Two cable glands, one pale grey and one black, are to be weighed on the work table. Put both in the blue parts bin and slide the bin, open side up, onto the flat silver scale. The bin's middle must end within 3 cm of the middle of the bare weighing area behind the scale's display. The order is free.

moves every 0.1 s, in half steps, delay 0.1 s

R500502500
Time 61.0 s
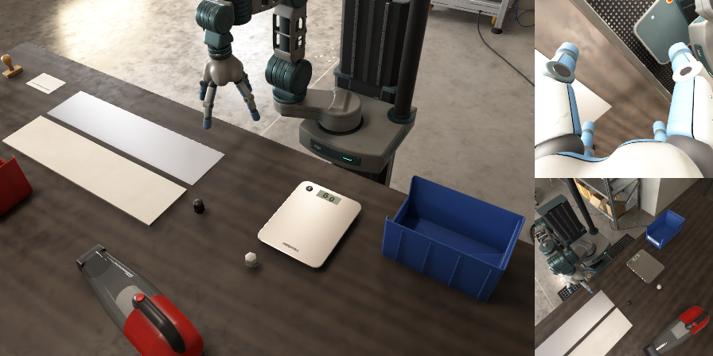C545 R457695521500600500582500443160t500407658i593500658m500593658r407500658e503643575

R501518498
R500504500e500482500
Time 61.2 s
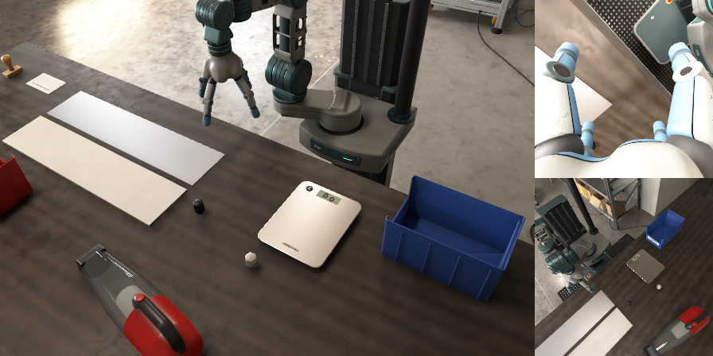C545 R457695521500600500582500443160t500407658i593500658m500593658r407500658e503643575

R500486500e500464500
R500474500e500454500
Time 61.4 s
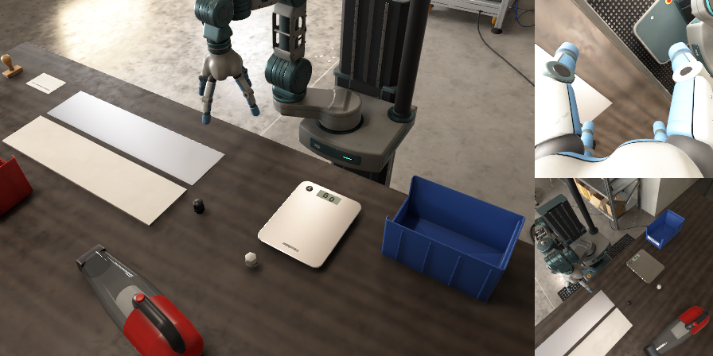C545 R457692521500600500582500443160t500407658i593500658m500593658r407500658e503642575

R501470498e498456499
R501474498e498458499
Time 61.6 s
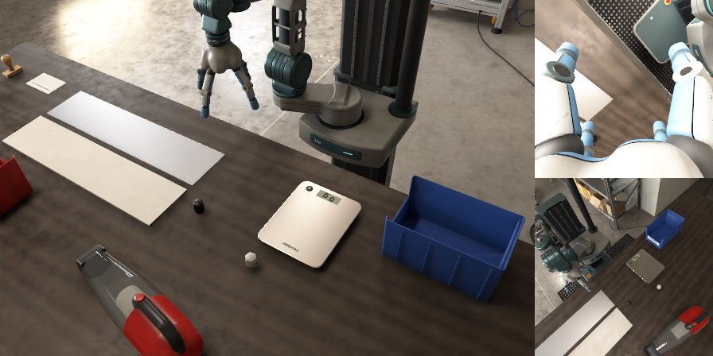C545 R457686521500600500582500443160t500407658i593500658m500593658r407500658e503637575

R500484500e500460500
R500500500e502466501
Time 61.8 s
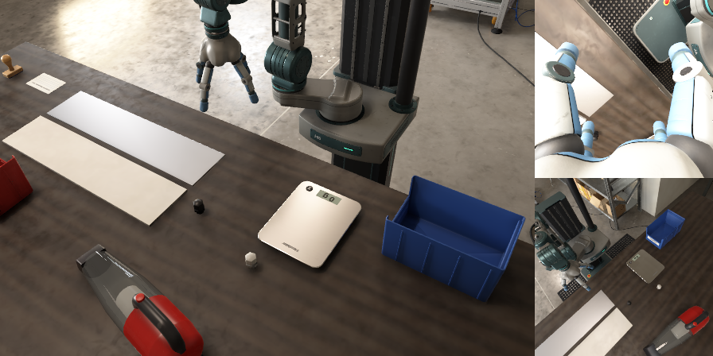C545 R457682520500600500582500443160t500407658i593500658m500593658r407500658e503633575

R500514500
hold
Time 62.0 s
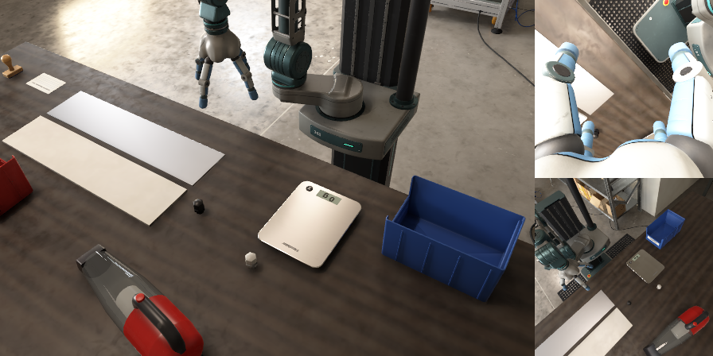C545 R457680521500600500582500443160t500407658i593500658m500593658r407500658e503629575

hold
hold
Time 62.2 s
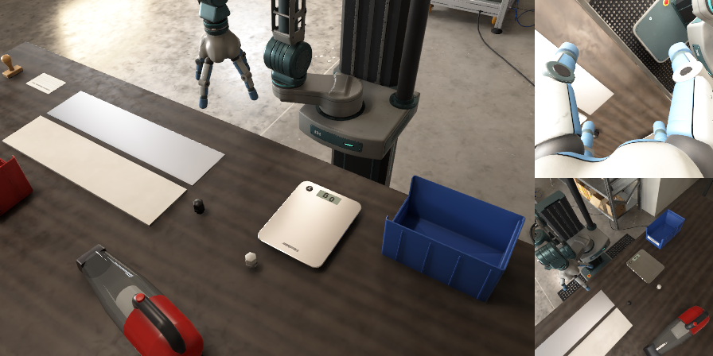C545 R457680521500600500582500443160t500407658i593500658m500593658r407500658e503628575

R500520497t500501500i499500500m500499500r501500500
R499524489500508500500t500512500i488500500m500488500r512500500
R496528476500518500500
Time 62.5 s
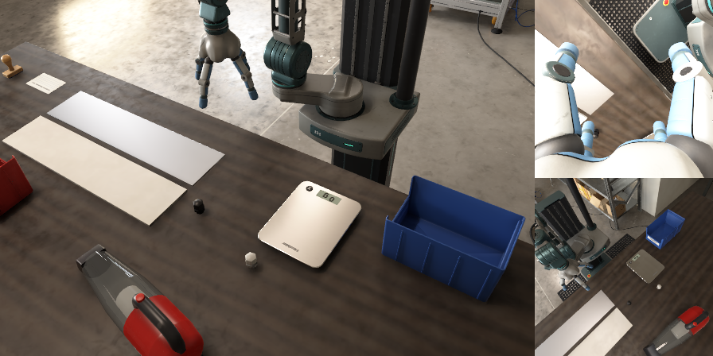C545 R457680520500600500582500443160t500407658i593500658m500593658r407500658e503628575

R489532456500536500500t500511500i489500500m500489500r511500500
R486536438500554500500t500510499i490500499m500490499r510500499
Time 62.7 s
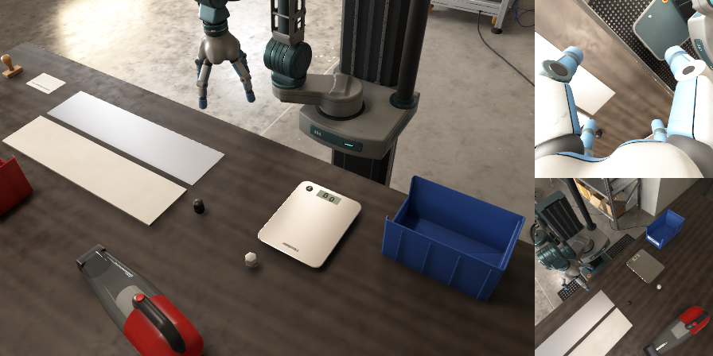C545 R456681518500600500578500438150t500416658i585500658m500585658r415500658e502628573

R484542421500568500500t500511500i489500500m500489500r511500500
R482544414500578500500t500511500i489500500m500489500r511500500
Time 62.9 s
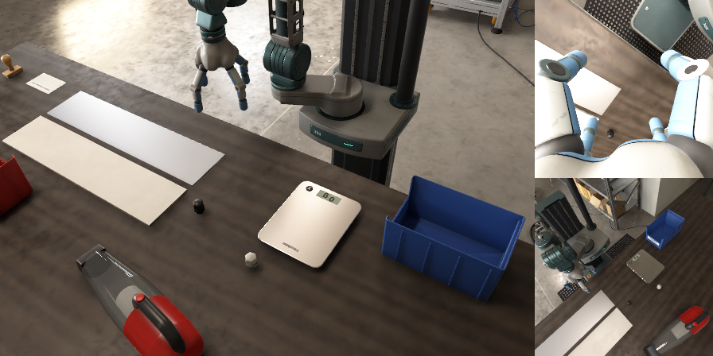C545 R455682512500600500565500424140t500421658i580500658m500580658r420500658e500628568

R482546411500582500500t500512500i489500500m500489500r511500500e474502423
R482546411497582500500t500511500i489500500m500489500r511500500
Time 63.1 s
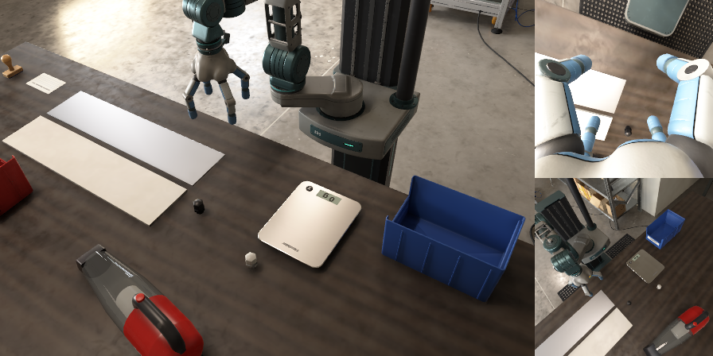C545 R453684503500600501541501409125t500429658i573500658m500573658r427500658e496629559

R482544411499582502500t500511500i489500500m500489500r511500500
R480544413499584502500t500512500i489500500m500489500r511500500
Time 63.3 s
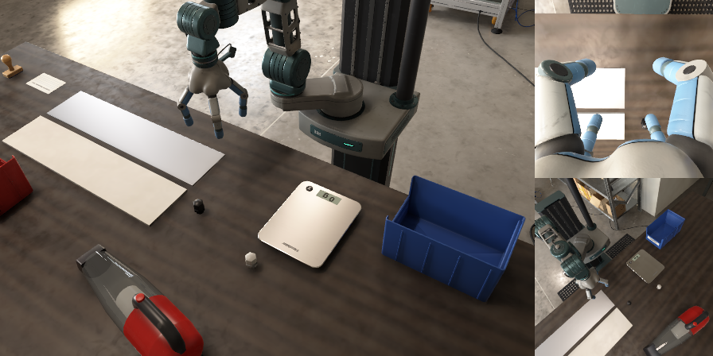C545 R451687493500600501511501401112t500436658i567500658m500567658r433500658e493629551

R480544413499584502500t500512500i489500500m500489500r511500500
R482544411499582502500t500512500i488500500m500488500r512500500
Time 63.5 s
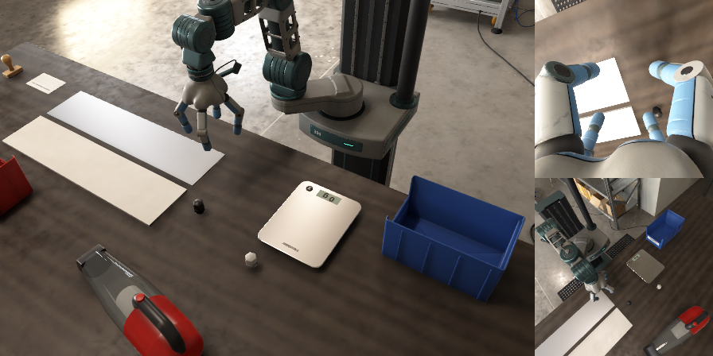C545 R449690484500600501480501402099t500442658i561500658m500560658r439500658e491630542

R481544408499582502500t500511500i488500500m500488500r512500500
R480546407499584502500t500505500i488500500m500488500r512500500
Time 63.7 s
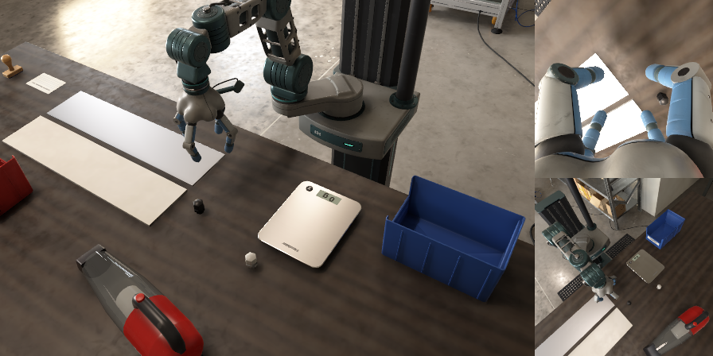C545 R447692474500600501451501413085t500450658i554500658m500554658r446500658e488632533

R478550408499584502500t500504500i494500500m500494500r506500500
R480552413499582502500i498500499m500498499r502500499
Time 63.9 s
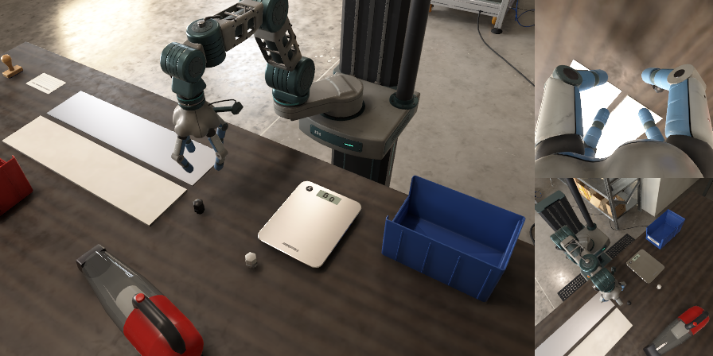C545 R445695464500600501427501432073t500456658i547500658m500547658r453500658e485635523

R485552426499574502500t500508499i492500498m500491498r508500498
R486548440499564502500t500501500i498500500m500498500r502500500
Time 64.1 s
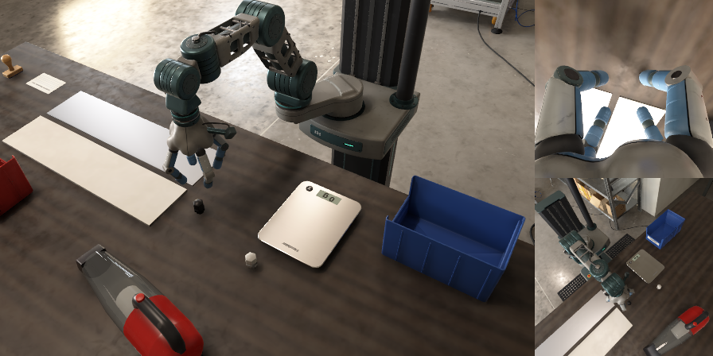C545 R442698454501600501409501458069t500457658i545500658m500544658r455500658e483639513

R490540458496544502500m500499500
R494534472496526502500
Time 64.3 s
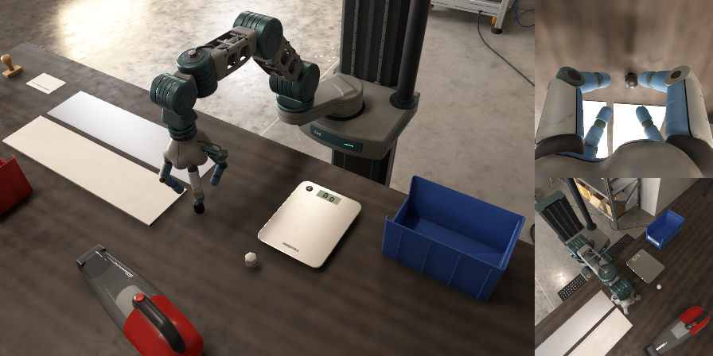C545 R441701448501600501402501481061t500461657i541500657m500540657r459500657e482642506

R497528488i501500500r499500500
R500522497500502500500
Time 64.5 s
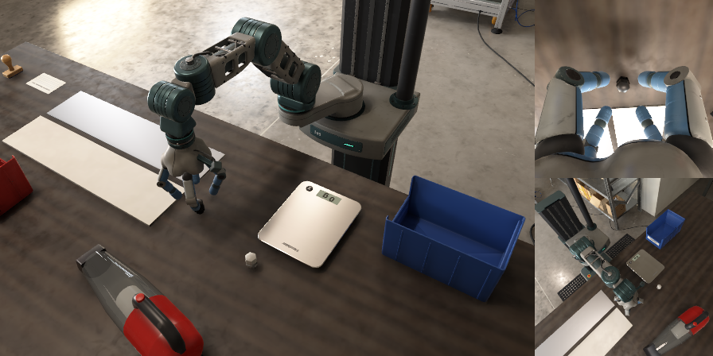C545 R440703444500600500400500491065t500458658i542500658m500542657r458500658e481644504

hold
hold
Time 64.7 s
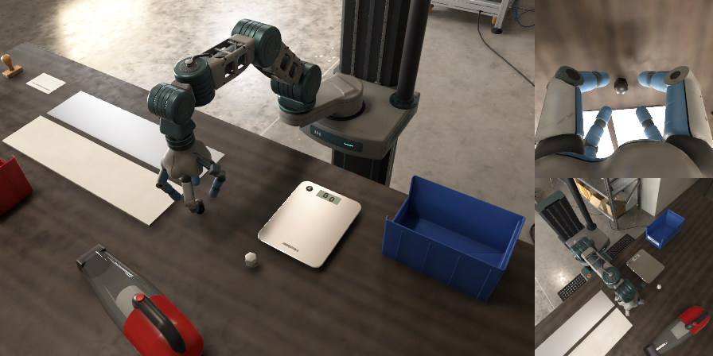C545 R440703444500600500400500493066t500458658i542500658m500542657r458500658e481644503

R501530508t500501500
R500540513500502500500t500504499i495500499m500495499r505500499
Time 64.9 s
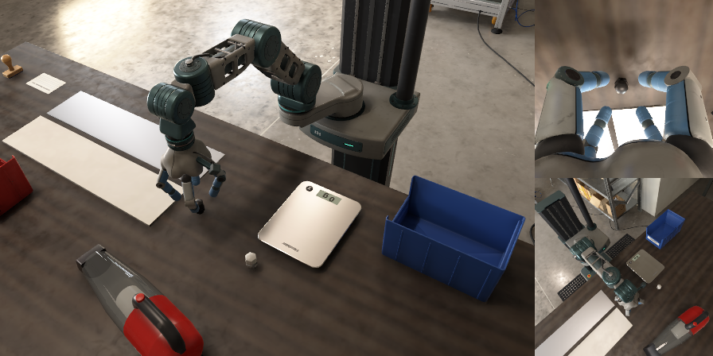C545 R440703444500600500400500492066t500458658i542500657m500542657r458500657e481644503

R500556513t500505500i495500500m500496500r505500500
R500568510t500505500m500496500
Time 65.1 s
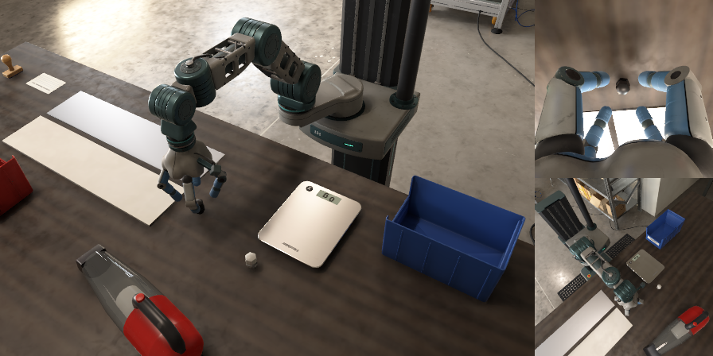C545 R440705445500600500400500493064t500459658i542500657m500542657r458500657e481643505

R501566506t500504500i496500500m500496500r504500500
R500552503t500503500i496500500m500496500r504500500
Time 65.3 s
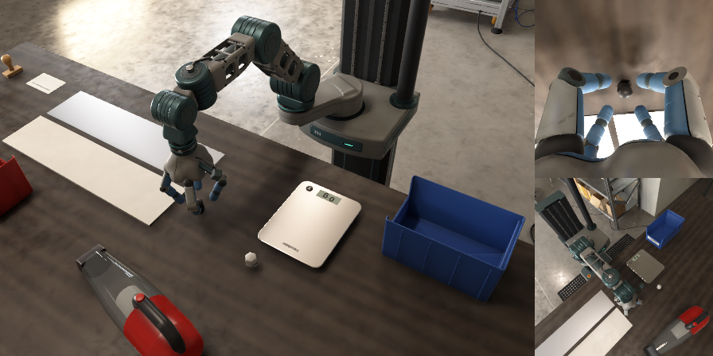C545 R440710446500600500400500493058t500462657i538500657m500539657r462500657e481643506

R502536501t500503499i496500499m500496499r504500499
Rt500507498i490500497m500491497r510500497
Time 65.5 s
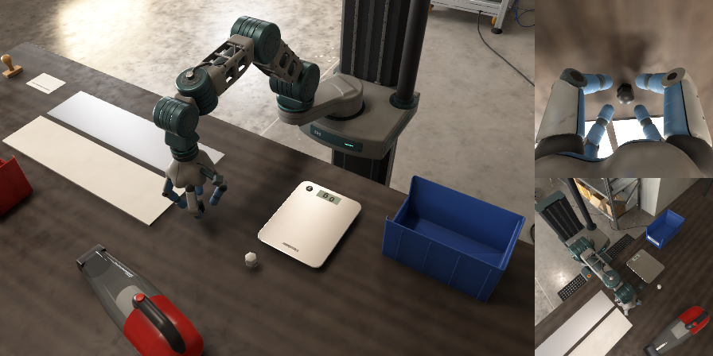C545 R440714446500600500400500493053t500464657i536500657m500537657r464500657e481643506

Rt500502500i498500500m500498500r502500500
Rt500504499i494500499m500494499r506500499
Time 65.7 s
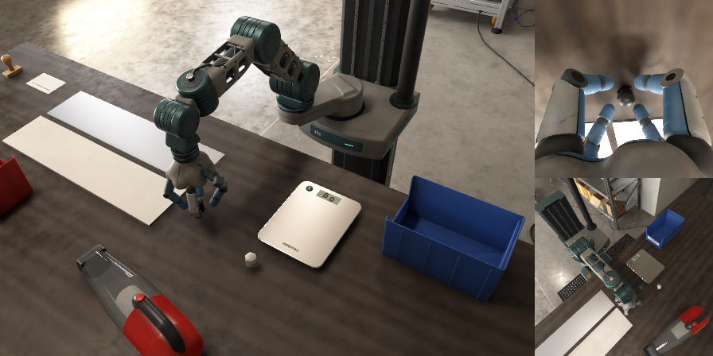C545 R440714446500600500400500493048t500467657i533500656m500534656r467500656e481643506

Rt500507501i495500502m500495502r505500502
Rt500510501i491500502m500492502r509500502
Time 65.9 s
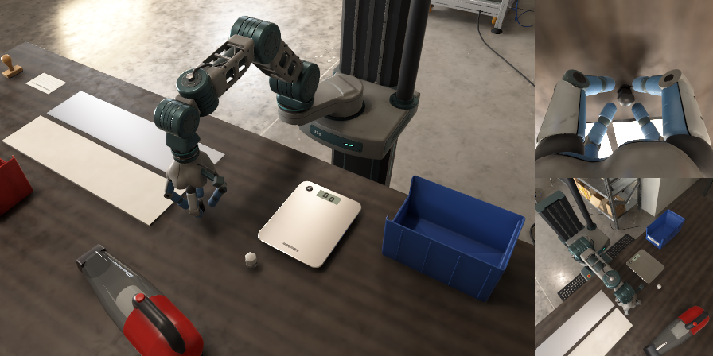C545 R440714446500600500400500493044t500469657i531500656m500532656r469500656e481643506

Rt500509501i491500501m500492501r509500501
Rt500511500i489500500m500489500r511500500
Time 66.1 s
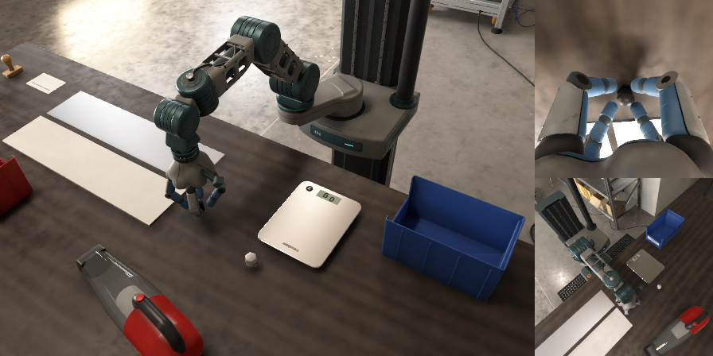C545 R440714446500600500400500493034t500474657i527500657m500528657r473500657e481643506

Rt500505500i492500500m500488500r506500500
Rt500500499i499500499m500499499r501500499
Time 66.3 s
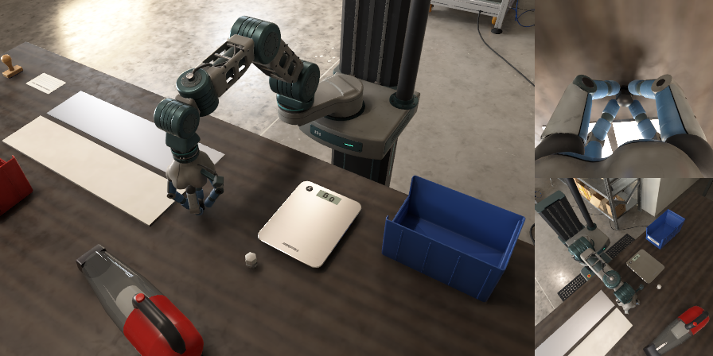C545 R440714446500600500400500493024t500480658i522500658m500523658r478500658e481643506

Rt500503497i493500496m500494496r507500496
Rt500508496i487500493m500489493r513500493
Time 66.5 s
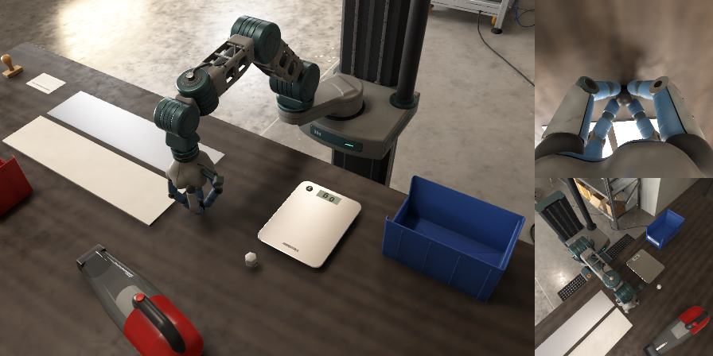C545 R440714446500600500400500493023t500480658i521500659m500522659r479500659e481643506

Rt500510495i484500492m500484492r516500492
R499520502t500509496m500485493
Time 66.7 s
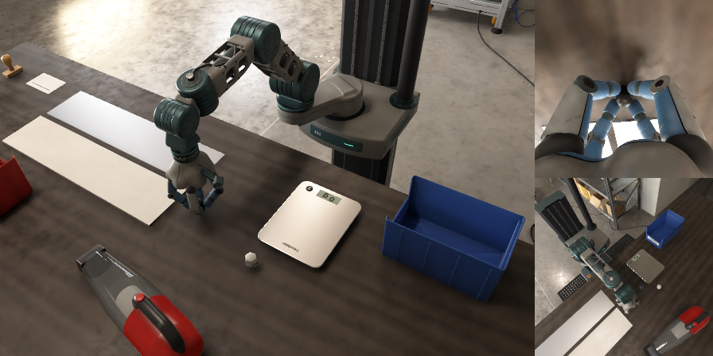C545 R440714446500600500400500493023t500480657i521500658m500522657r479500657e481643506

R499512502
R500500500
